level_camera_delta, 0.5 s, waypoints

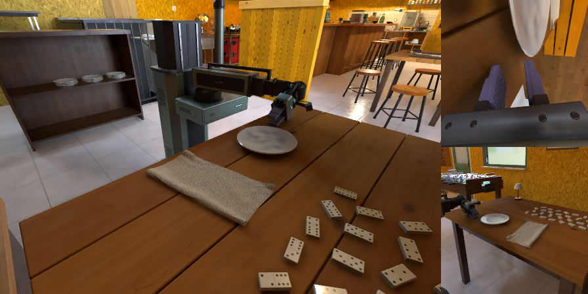R 210 330 783, -63 44 -64, -31 -90 -31, 28. Camera 359, 0 50 86, 100 -1 0

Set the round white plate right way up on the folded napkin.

R514499486
